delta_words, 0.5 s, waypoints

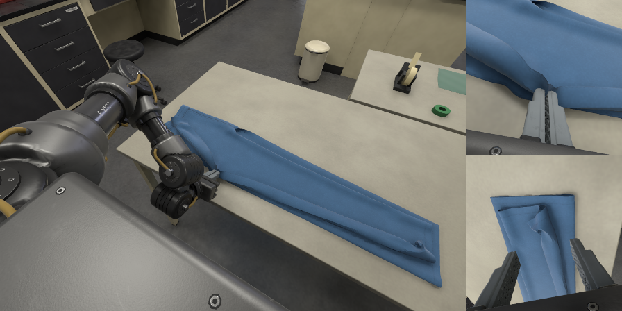R 503 485 89, -4 91 42, -40 37 -84, 60. L -61 588 382, 42 57 71, 86 0 -51, 2. Base. Head 30 52. Camera 625, 0 79 62, 100 0 0

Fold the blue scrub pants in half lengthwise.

R right 2 down 8 away 10 tipnear 3 ccw 11 tipright 1 close 3 L right 0 close 2 B500500500
